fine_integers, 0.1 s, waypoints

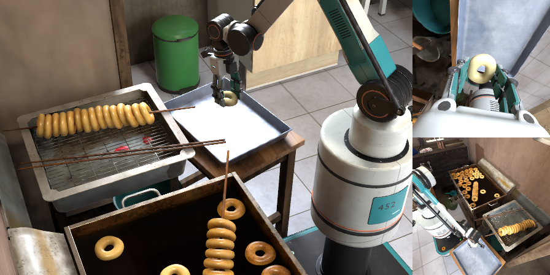R -447 -253 770, 15 3 -99, -21 98 0, 59. Camera 1068 -984 2016, -70 30 -65, 41 91 -2
-44682,-25297,76973,-3118,29732,264,5874

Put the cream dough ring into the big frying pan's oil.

-42551,-27267,81984,-3109,29733,228,5850
